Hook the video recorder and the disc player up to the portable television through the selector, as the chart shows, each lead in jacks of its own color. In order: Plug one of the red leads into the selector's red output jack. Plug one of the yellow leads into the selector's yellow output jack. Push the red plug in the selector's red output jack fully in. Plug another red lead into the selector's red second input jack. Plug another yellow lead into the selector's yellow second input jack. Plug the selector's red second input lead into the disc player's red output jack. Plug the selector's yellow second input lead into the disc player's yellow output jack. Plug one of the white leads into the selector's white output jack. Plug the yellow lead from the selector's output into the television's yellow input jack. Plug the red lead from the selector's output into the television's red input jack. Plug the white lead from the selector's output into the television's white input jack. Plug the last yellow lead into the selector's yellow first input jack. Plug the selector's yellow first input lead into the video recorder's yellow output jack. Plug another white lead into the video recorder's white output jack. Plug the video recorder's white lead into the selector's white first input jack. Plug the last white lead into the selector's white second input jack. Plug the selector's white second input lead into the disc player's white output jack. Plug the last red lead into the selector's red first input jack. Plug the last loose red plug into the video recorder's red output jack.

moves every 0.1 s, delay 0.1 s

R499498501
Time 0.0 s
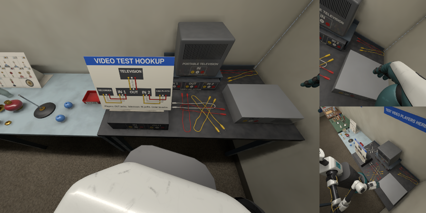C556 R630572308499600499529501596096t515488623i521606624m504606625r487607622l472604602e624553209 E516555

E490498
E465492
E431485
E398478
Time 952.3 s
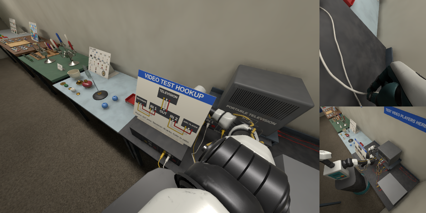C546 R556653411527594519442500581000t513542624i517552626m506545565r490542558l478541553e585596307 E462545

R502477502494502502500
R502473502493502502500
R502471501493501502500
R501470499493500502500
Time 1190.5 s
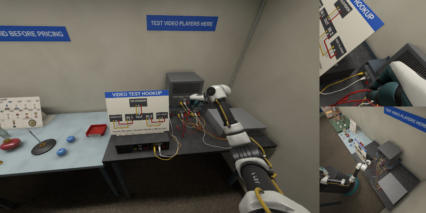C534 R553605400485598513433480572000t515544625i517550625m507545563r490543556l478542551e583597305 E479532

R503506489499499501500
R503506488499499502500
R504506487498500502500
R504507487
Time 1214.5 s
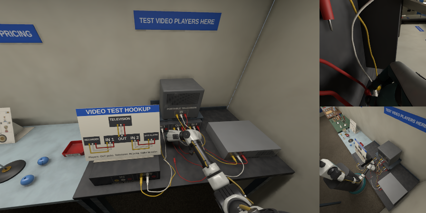C533 R518661388482566572402494481001t514535625i517556627m507545566r490542558l479540553e567628282 E479532

R494496511500506502500
R495496512500507502500
R495496511499507501500
R496496510499506501500
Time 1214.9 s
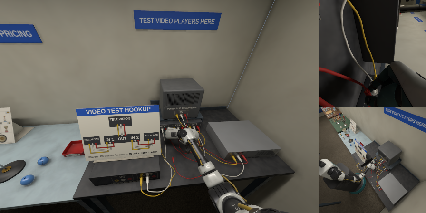C533 R516661393486567573401491490001t514535625i517556627m507545566r490542558l479540553e562629284 E479532

R496496508500505501500
R497497506500504501500
R498497504500503500500
hold
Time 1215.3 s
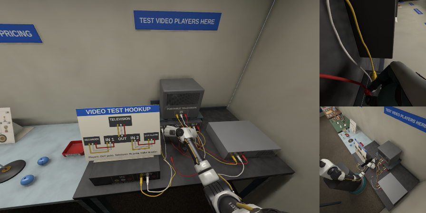C534 R515660397490567573401490496001t514535625i517556627m507545566r490542558l479540553e558629286 E479532

hold
hold
hold
hold
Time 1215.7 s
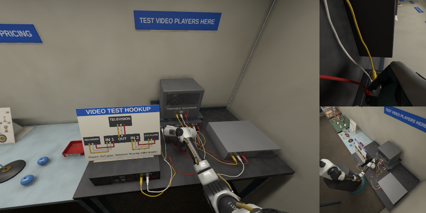C534 R515660397491567574401490497001t514535625i517556627m507545566r490542558l479540553e557629286 E479532

hold
hold
hold
hold
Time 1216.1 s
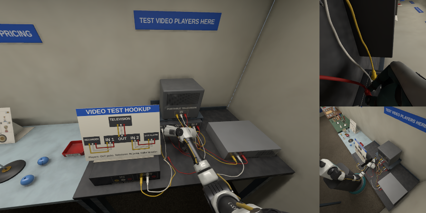C534 R515660397491567574401490497001t514535625i517556627m507545566r490542558l479540553e557629286 E479532

hold
hold
hold
R500498500
R500498501
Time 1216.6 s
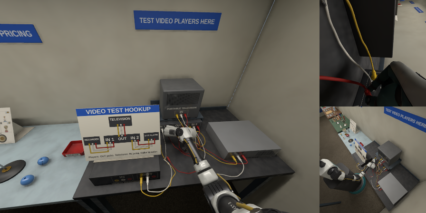C534 R515660397491567574401490497001t514535625i517556627m507545566r490542558l479540553e557629286 E479532

R500498503
R500498503
R500498503
R499497502
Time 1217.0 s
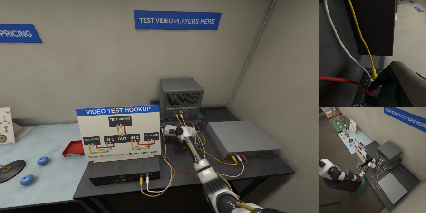C534 R515660398491567574401490497001t514535625i517556627m507545566r490542558l479540553e557628287 E479532

R499498502
R499498502
R499499502
R499498502
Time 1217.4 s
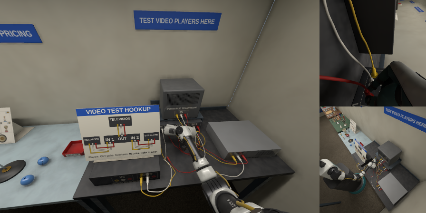C534 R515660400491567574401490497001t514535625i517556627m507545566r490542558l479540553e556628288 E479532

R499498502
R499498502
R499498502
Rt502511497i501488496
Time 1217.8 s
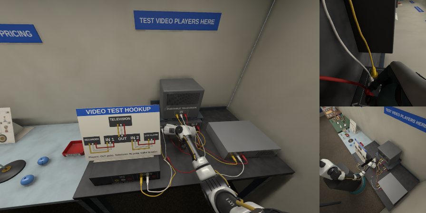C533 R515660401491567574401490497000t514535625i517556627m507545566r490542558l479540553e556627290 E479532

R500498498t502513496i501486495m500500499l500501500
R500498498m500500498r500501499l500501499
Rr500501498
hold
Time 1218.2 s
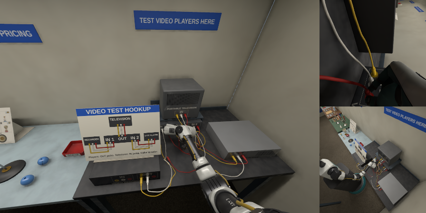C534 R515660401491567574401490497000t513535625i516556627m507545564r490542558l478541552e556627289 E479532

hold
hold
R499498500t502511497i501489496
R499498501m500500501r500500501
Rl500500501
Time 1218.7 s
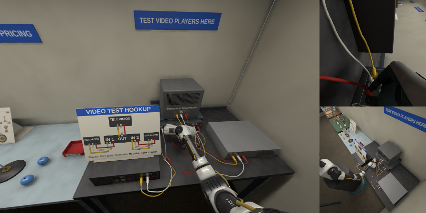C534 R515660401491567574401490497000t513535625i516556627m507545564r490543557l478541552e556627289 E479532

R498498502t502512497i502487496
Rt502514496i502486495m500500499r500500499l501500500
Rt502515496i503484495l500500499
Rt502517495i503483494
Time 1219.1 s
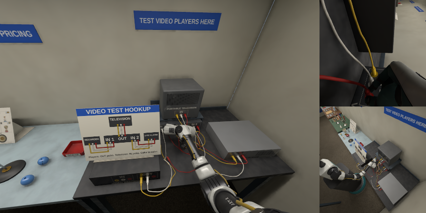C533 R515660401491567573401490497000t514535625i516555626m507545564r490543557l478541552e555627290 E479532

Rt502519494i503482493m500500499
Ri503481493
Rr500501499
Rt502516495i501484494
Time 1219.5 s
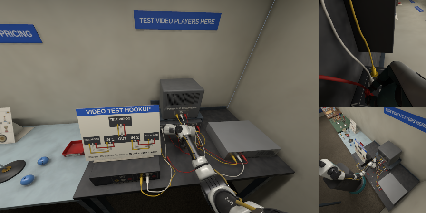C533 R515660402491567574401490497000t514535625i518555627m507545563r490543557l478541551e555627290 E479532

Rt502514495i495486494
Rt504515495i497484493
Rt505517494i501482493
Rt505516495i502484494
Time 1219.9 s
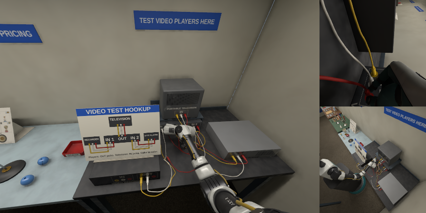C533 R514660401491567574401490497000t512535625i517555626m507545563r490543556l478541551e555627290 E479532

Rt505515496i502486495
Rt505516495i503485494
Rt504513497i502488496
Rt502508498i500492498m500500501r500499501l501500500
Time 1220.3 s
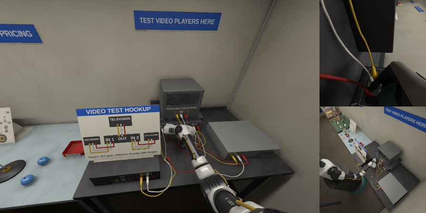C533 R514660402491567574401490497000t514535625i517555626m507545563r490543556l478541551e555627290 E479532

R500498500m500500503r500499502l501500502
Rr500499503l501499502
Rm500499503l501499502
R500499500
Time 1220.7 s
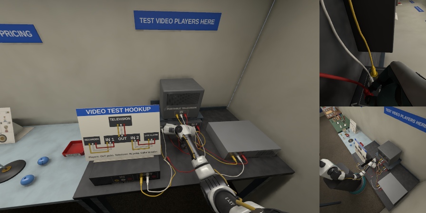C533 R515660402491567574401490497000t514535625i516555627m507545565r490542558l478541553e555627291 E479532

Rt501510497i501491497l500500501
hold
Ri501490497m500501499
Rl500500499
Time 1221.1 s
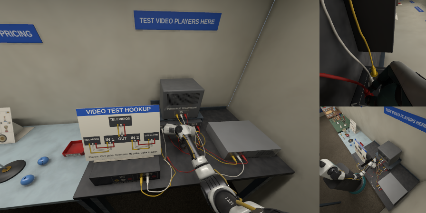C533 R515660402491567574401490497000t514535625i516555627m507544567r490542559l478540554e555627291 E479532

hold
hold
Rt501507498i501493498
Rt500502500i500498500
Rt500499500i500502500
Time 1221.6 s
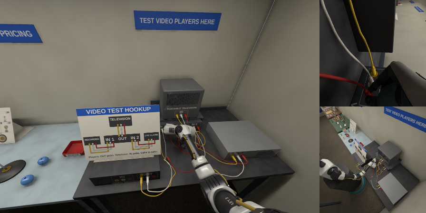C533 R515660402491567574401490497000t514535625i516555626m507545566r490542559l478540553e555627291 E479532

Rt500497500i499503500
Rt500495500i499506500l500500501
Rt501494499i499509499m500499503r500500502l500500503
R499498499t501499499i499506498m500499505r500500503
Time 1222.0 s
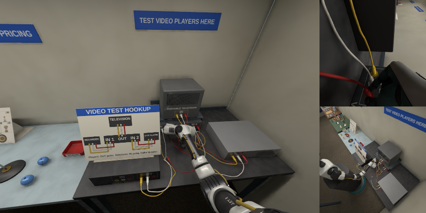C534 R515660402491567574401490497005t514531625i516559627m507545566r490542559l478540553e555627291 E479532

Ri500502499m500501504r500500503l500500503
Rt501502500i500499500m499501503
Rm499500502r500500502l500500502
hold
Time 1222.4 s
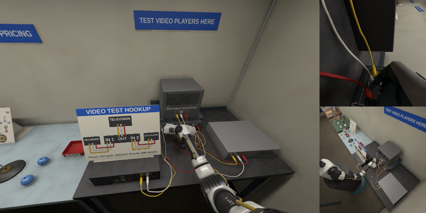C534 R515660402491567574401490497009t515530625i515564625m507545571r490542562l478540557e555627291 E479532

Rt500501500i500499500m500500502
Rm500500502r500498502l501499502
Rr500498502
R499499499
R499501499
R499502499
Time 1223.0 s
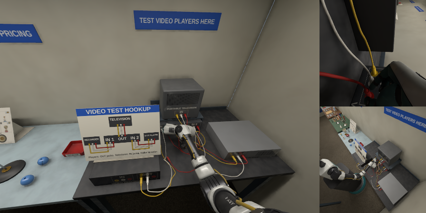C534 R515660402491567574401490497007t515531625i515562625m506544574r490540566l479539560e555627291 E479532

R499502499
hold
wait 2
R500498497
hold
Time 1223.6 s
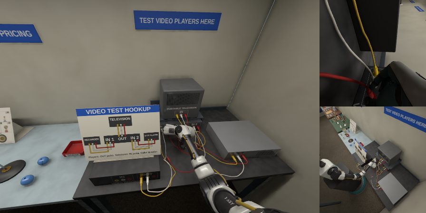C534 R514662402491567574401490497007t515531625i515562625m506544574r490540566l479539560e554627291 E479532

R501498497
hold
hold
hold
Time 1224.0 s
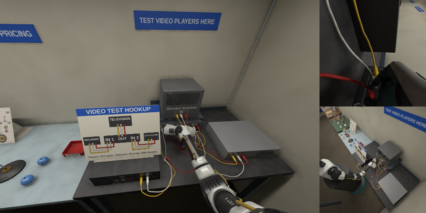C534 R515661401491567574401490497007t515531625i515562625m506544574r490540566l479539560e555627290 E479532

Rt500506500i501495500
hold
Rt500506500i500495500
Rt500504499i500497499
Rt500509497i501491497m500500498r500500498l500500498
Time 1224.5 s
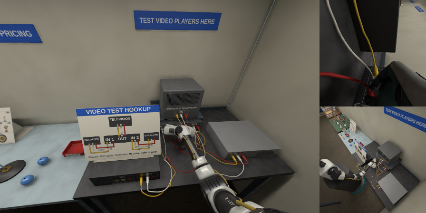C534 R515661401491567574401490497002t515535625i516559626m506544574r490540566l479539560e555627290 E479532

R499498499t501515494i502485494m500500497r500500497
Rt502516494i503484494m500500497r500500497l501500497
Rt502517494i503484494m500500497r500500497
Ri503484494m500500497r500500497l501501497
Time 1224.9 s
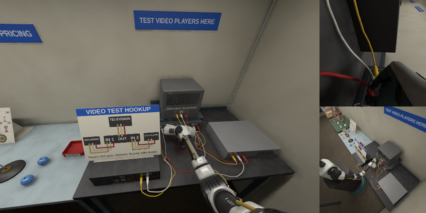C534 R515662401491567574401490497000t515536624i516558625m506544572r490540563l479539558e555627290 E479532

Rm500500497r500500497
Rm500500497r500500497l500500498
Rt501511496i501488496m500500497r500501497l500500498
Rt501507498i501492498m500500497l500500498
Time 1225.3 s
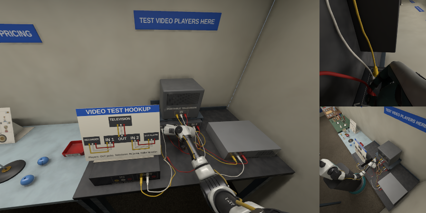C534 R515661401491567574401490497000t515536624i516558625m506544567r490540559l479540554e555627290 E479532

Rm500500497l500501498
Rr499501499
Rt501509497i501492497r499502499l500501499
R499498500
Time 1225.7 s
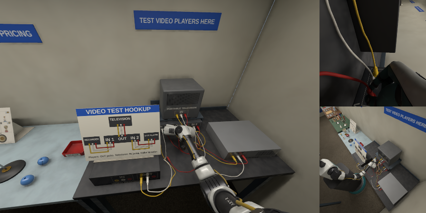C534 R515661401491567574401490497001t515535625i516558626m506545564r490541557l479541552e555627290 E479532

hold
R499497501
hold
hold
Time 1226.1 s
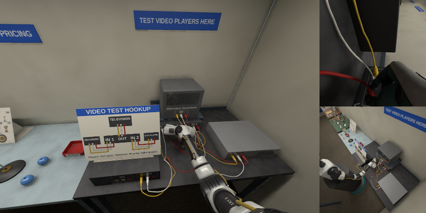C533 R515661402491567573401490497001t515536624i516558625m506545564r490543557l478541552e554627290 E479532

Rt501511497i501490497
Rt501512496i502488496m500500499
Rt501514495i502487495
Rt501515495i502485494r500501499
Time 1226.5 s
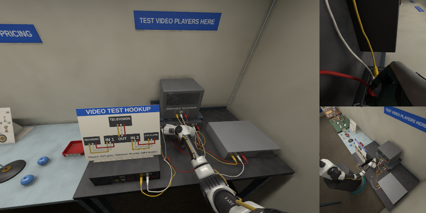C533 R515661402491567573401490497000t515536624i516558626m506545564r490543557l478541552e554627291 E479532

Rt501517494i502483493l500501499
Rt502518494
hold
hold
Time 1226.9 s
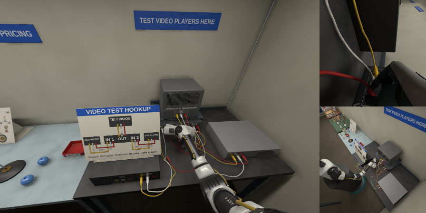C533 R515661402491567573401490497000t516536624i516558625m506545563r490543556l478542551e554627291 E479532

R499497501
R500497502
R499498503
R500498504
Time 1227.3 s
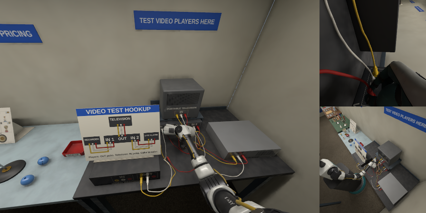C533 R515661402491567573401490497000t516536624i516558625m506545563r490543556l478542551e554627291 E479532

hold
Rt500518494
hold
hold
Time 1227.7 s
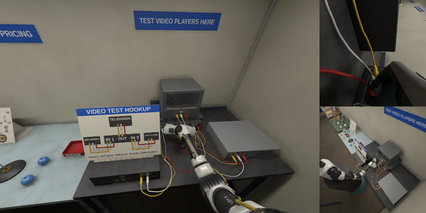C533 R514661403491567573401490497000t517536625i516557625m506545563r490543556l478542551e554627292 E479532

hold
R499498503t499519493i503482493
R499498504
R499498505
R499498505
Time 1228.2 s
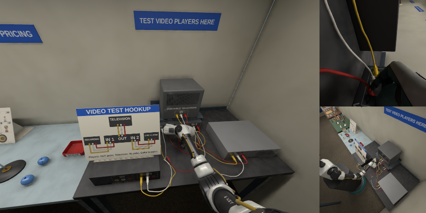C533 R514662403491567573401490497000t517536625i516557625m506545563r490543556l478542551e554626292 E479532

hold
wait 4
R499497506
hold
R499496507
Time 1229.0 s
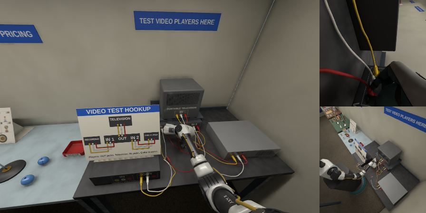C533 R514661404491567573401490497000t517536625i516557625m506545563r490543556l478542551e553626293 E479532

hold
Rt498519493
hold
R499497504
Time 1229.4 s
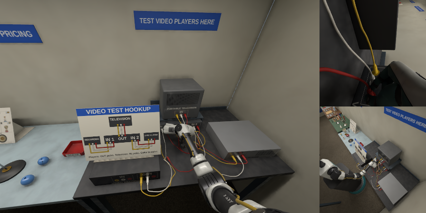C533 R514661404491568573401490497000t516536625i516557625m506545563r490543556l478542551e553626293 E479532

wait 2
R500497502
R500497501
R500497499
R500496497
R500497496
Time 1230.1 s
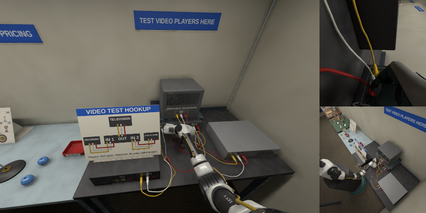C533 R514661403491567573401490497000t516536625i516557625m506545563r490543556l478542551e554626292 E479532

R500497495
hold
hold
hold
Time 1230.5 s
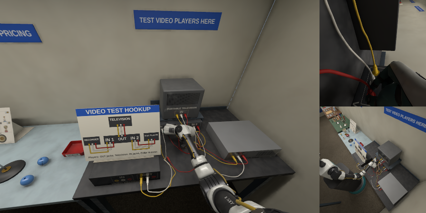C534 R515661402491567574401490497000t514536624i516558625m506545563r490543556l478542551e554627291 E479532

R499497498
hold
hold
hold
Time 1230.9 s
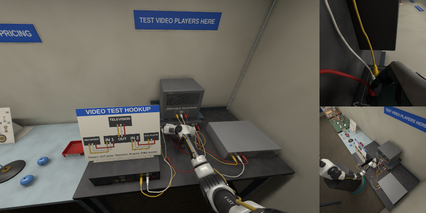C534 R515661403491567574401490497000t514536624i516558625m506545563r490543556l478542551e554627291 E479532

Rt500512496i502488496
Rt500502499i500498499
Rt500498500i500502500
Rt500497500i500504500
R500498498t500497500i500504500
Ri499502500
Rt500498500m500500502r500498502l500499502
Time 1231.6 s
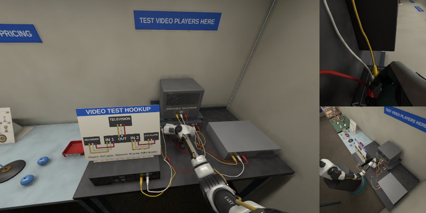C534 R515661403491567574401490497006t514533625i516562625m506545563r490543556l478542551e554627291 E479532

Rt501499500m500497504r500499503l500499503
Rm500499507r500498507l501498505
Rm500500504r500500505l500499503
Rm500500503r500500502l501498503
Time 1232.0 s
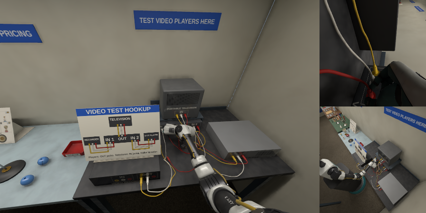C534 R515661403491567574401490497007t514531625i515563626m506542567r490542560l478541554e554627291 E479532

Rm500500502r500500502l501498503
Rm500500502l501499503
Rt501499500i500501500m500500502r500500502
R499493496m500500502r500500502
R500487492m500500502
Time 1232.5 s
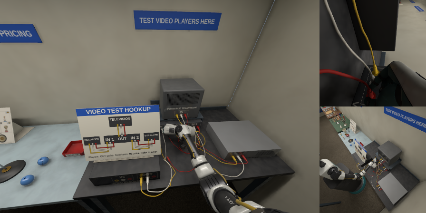C534 R515661403491567574401490497007t515531625i515563626m507542572r490541564l479539559e554627291 E479532

R501481486499499500500m500501502r500499501l500500501
R502479481499498499500
R503480475499496497500
R505484470499494496500
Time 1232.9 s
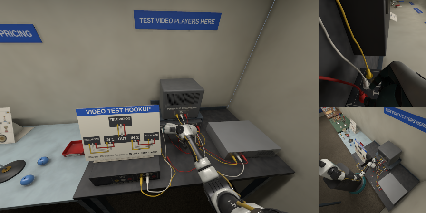C534 R515654397491568573401491495008t515530625i515564626m507543574r490540566l479539560e558628288 E479532

R505487467498493496500
R506489466498492496500
R507491465499492497500
R508494463499492497500
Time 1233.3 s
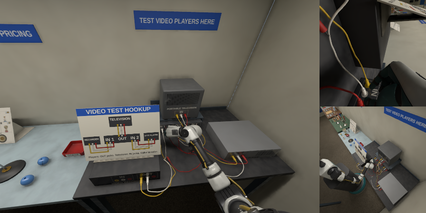C533 R518650384488570570401497486009t515530625i515564626m507543574r490540566l479539560e567628281 E479532

R507496463499492498500
R506497465499492498500
R505499466500493499500
R505501466500493499500
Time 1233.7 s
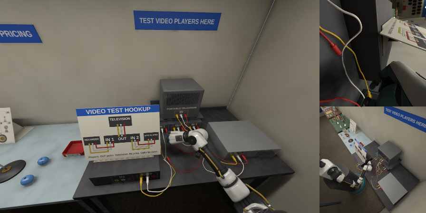C533 R520649370482571568403500475009t515530625i515564626m507543574r490540566l479539560e581625274 E479532

R504503465499494499500
R503503466499494500500
R503504468500495500500
R503504472500495500500
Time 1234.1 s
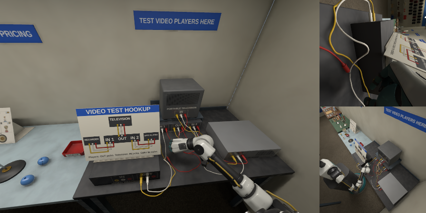C533 R522650356477571566405500468009t515530625i515564626m507543574r490540566l479539560e593618267 E479532

R502503478500496500500
R501501484
R500500491
R499499496500499500500
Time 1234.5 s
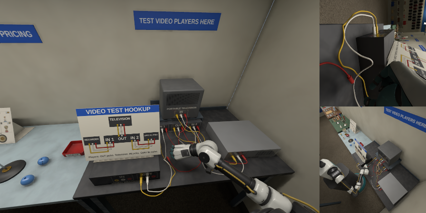C533 R523652348474571565407500464009t515530625i515564626m507543574r490540566l479539560e602610263 E479532

hold
hold
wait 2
R499500500
R499500501
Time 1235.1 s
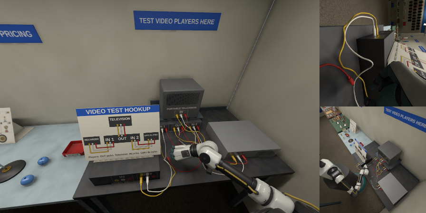C533 R523652348474571565407500463009t515530625i515564626m507543574r490540566l479539560e603608263 E479532

hold
R498499501
hold
hold
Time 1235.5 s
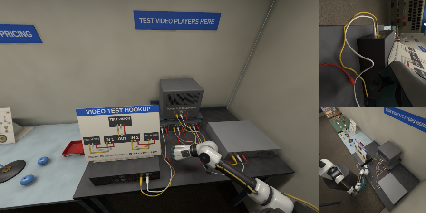C533 R523652348474571565407500463009t515530625i515564626m507543574r490540566l479539560e603609263 E479532

hold
R499499500
R500499501 B499501500
R500499503 B498502500
R500498504 B496503500
